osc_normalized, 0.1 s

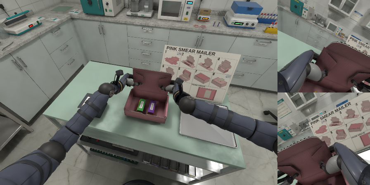R 618 -131 1015, 56 68 -48, 76 -64 -2, 10, tips 16 36 122, 23 61 124, 6 61 124, -10 40 64, -21 39 58. L 649 -3 1010, 19 -86 -48, -97 -22 2, 10, tips 16 -36 123, 23 -60 124, 7 -60 124, -10 -40 64, -21 -39 58. Base. Head 0 49. Camera 129 0 1516, 66 0 -75, 0 -100 0

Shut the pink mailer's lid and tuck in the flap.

[0.001, -0.002, -0.001, 0.000, 0.000, 0.000, 1.00, -0.003, -0.016, 0.005, 0.000, 0.000, 0.000, 0.000, 0.000, 0.000, 0.000, 0.000, 0.000, 0.000, 0.000, 0.000, 0.000, 0.000, 0.000, -0.001, 0.001, -0.009, 1.00, -0.004, 0.016, 0.009, 0.000, 0.000, 0.000, 0.000, 0.000, 0.000, 0.000, 0.000, -0.007, 0.001, 0.004, -0.010, 0.000, 0.000, 0.000, 0.000, 0.000]
